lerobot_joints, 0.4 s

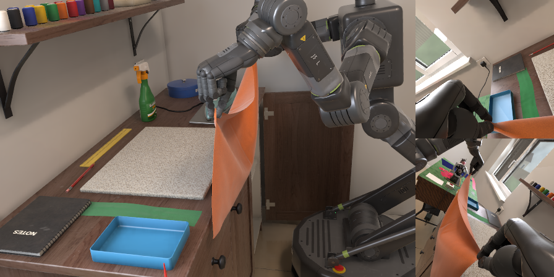R joints 83 3 -54 107 64 -76 22, 381 180 1058, 8 30 -95, 30 90 31, 0, tips 11 43 125, 18 51 126, 6 45 63, -10 43 56, -22 41 51. L joints 41 67 35 74 47 -98 -16, 380 728 1057, 15 7 -99, -91 -37 -16, 0, tips 13 -38 125, 17 -49 125, 6 -45 63, -10 -42 56, -22 -42 51. Torso joints 220. Camera 195 1443 1301, 25 -89 -38, -97 -24 -7
{"right_j1.pos": 83.3, "right_j2.pos": 2.8, "right_j3.pos": -54.3, "right_j4.pos": 106.9, "right_j5.pos": 64.5, "right_j6.pos": -75.8, "right_j7.pos": 22.0, "right_grip.pos": 0, "right_thumb_x.pos": 11.0, "right_thumb_y.pos": 43.2, "right_thumb_z.pos": 124.8, "right_index_x.pos": 18.0, "right_index_y.pos": 51.0, "right_index_z.pos": 125.6, "right_middle_x.pos": 6.3, "right_middle_y.pos": 44.9, "right_middle_z.pos": 62.7, "right_ring_x.pos": -9.7, "right_ring_y.pos": 42.8, "right_ring_z.pos": 55.8, "right_little_x.pos": -21.8, "right_little_y.pos": 41.5, "right_little_z.pos": 51.1, "left_j1.pos": 41.1, "left_j2.pos": 67.4, "left_j3.pos": 35.2, "left_j4.pos": 74.3, "left_j5.pos": 46.5, "left_j6.pos": -97.7, "left_j7.pos": -16.3, "left_grip.pos": 0, "left_thumb_x.pos": 13.5, "left_thumb_y.pos": -38.1, "left_thumb_z.pos": 125.2, "left_index_x.pos": 16.9, "left_index_y.pos": -49.5, "left_index_z.pos": 125.1, "left_middle_x.pos": 6.3, "left_middle_y.pos": -44.8, "left_middle_z.pos": 62.8, "left_ring_x.pos": -9.8, "left_ring_y.pos": -42.5, "left_ring_z.pos": 56.2, "left_little_x.pos": -21.9, "left_little_y.pos": -41.8, "left_little_z.pos": 51.2, "t1.pos": 219.8}

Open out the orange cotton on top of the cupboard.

{"right_j1.pos": 86.2, "right_j2.pos": 1.5, "right_j3.pos": -53.2, "right_j4.pos": 109.5, "right_j5.pos": 63.2, "right_j6.pos": -78.5, "right_j7.pos": 24.5, "right_grip.pos": 0, "right_thumb_x.pos": 16.5, "right_thumb_y.pos": 62.9, "right_thumb_z.pos": 117.8, "right_index_x.pos": 19.9, "right_index_y.pos": 31.5, "right_index_z.pos": 117.2, "right_middle_x.pos": 6.3, "right_middle_y.pos": 44.9, "right_middle_z.pos": 62.7, "right_ring_x.pos": -9.8, "right_ring_y.pos": 43.1, "right_ring_z.pos": 55.7, "right_little_x.pos": -21.4, "right_little_y.pos": 41.5, "right_little_z.pos": 51.1, "left_j1.pos": 41.1, "left_j2.pos": 68.2, "left_j3.pos": 39.5, "left_j4.pos": 76.0, "left_j5.pos": 47.5, "left_j6.pos": -99.6, "left_j7.pos": -16.4, "left_grip.pos": 0, "left_thumb_x.pos": 16.7, "left_thumb_y.pos": -59.4, "left_thumb_z.pos": 116.8, "left_index_x.pos": 20.8, "left_index_y.pos": -30.2, "left_index_z.pos": 116.2, "left_middle_x.pos": 6.3, "left_middle_y.pos": -44.2, "left_middle_z.pos": 63.4, "left_ring_x.pos": -9.8, "left_ring_y.pos": -42.7, "left_ring_z.pos": 55.9, "left_little_x.pos": -21.3, "left_little_y.pos": -41.1, "left_little_z.pos": 51.5, "t1.pos": 177.3}
